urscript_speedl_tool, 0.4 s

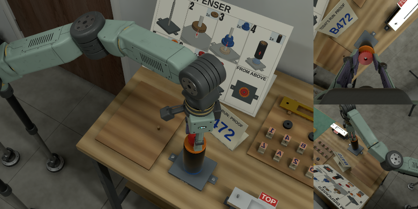R 67 810 440, 0 100 1, 11 1 -99, 38. Camera 1005, -3 83 55, 100 4 0

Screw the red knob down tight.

speedl(in_tool([0.001, 0.001, 0.000, 0.00, 0.01, 0.69]), a=5)
rq_move(194)
